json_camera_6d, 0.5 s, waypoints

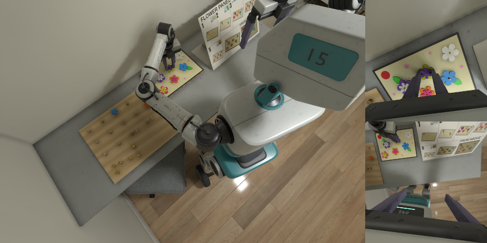R 288 -316 708, 2 35 94, 90 -41 13, 128. L -74 -318 1082, 2 35 94, 90 -41 13, 34. Base. Camera 930, -2 -35 -94
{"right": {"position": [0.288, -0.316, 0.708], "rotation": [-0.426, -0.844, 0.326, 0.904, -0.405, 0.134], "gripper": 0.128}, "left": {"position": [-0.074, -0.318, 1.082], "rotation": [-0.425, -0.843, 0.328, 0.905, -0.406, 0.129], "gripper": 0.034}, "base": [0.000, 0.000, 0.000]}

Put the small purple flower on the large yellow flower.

{"right": {"position": [0.288, -0.316, 0.708], "rotation": [-0.426, -0.844, 0.327, 0.904, -0.405, 0.134], "gripper": 0.128}, "left": {"position": [-0.074, -0.318, 1.083], "rotation": [-0.425, -0.843, 0.328, 0.905, -0.406, 0.130], "gripper": 0.044}, "base": [0.000, 0.000, 0.000]}
